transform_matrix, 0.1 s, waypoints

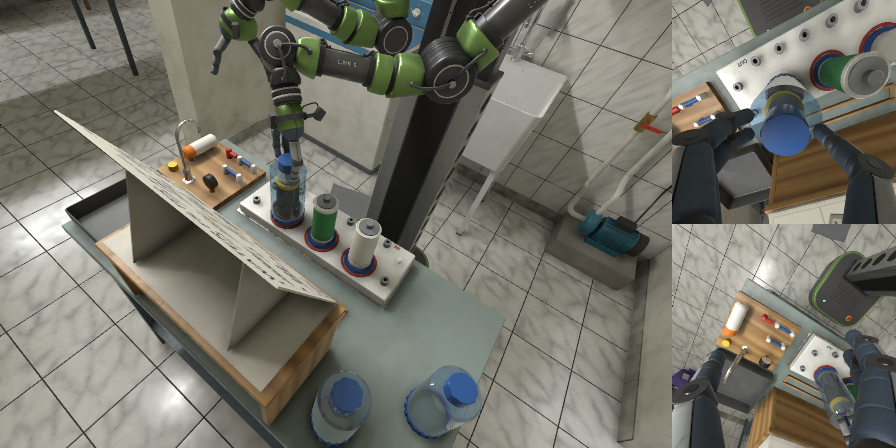R 319 -421 304, 0 0 -100, -61 79 0, 126, tips 0 -75 145, 12 74 146, -12 74 146. L 442 -143 233, 0 0 -100, 47 88 0, 65, tips 0 41 146, 12 -40 146, -12 -40 146. Base. Camera 907 275 750, -57 -32 -76, -60 79 12
right matrix: -0.790 -0.613 -0.003 0.319 -0.613 0.790 0.001 -0.421 0.002 0.003 -1.000 0.304; gripper: 0.126; thumb: 0.000 -0.075 0.145; index: 0.012 0.074 0.146; middle: -0.012 0.074 0.146
left matrix: -0.882 0.472 0.003 0.442 0.472 0.882 -0.004 -0.143 -0.005 -0.002 -1.000 0.233; gripper: 0.065; thumb: 0.000 0.041 0.146; index: 0.012 -0.040 0.146; middle: -0.012 -0.040 0.146
base: 0.000 0.000 0.000

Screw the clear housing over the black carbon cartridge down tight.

right matrix: -0.790 -0.613 -0.003 0.319 -0.613 0.790 0.000 -0.420 0.003 0.002 -1.000 0.304; index: 0.012 0.073 0.146; middle: -0.012 0.073 0.146
left matrix: -0.874 0.486 0.001 0.442 0.486 0.874 -0.005 -0.144 -0.003 -0.004 -1.000 0.232; gripper: 0.064; index: 0.012 -0.040 0.147
base: -0.001 -0.001 -0.001
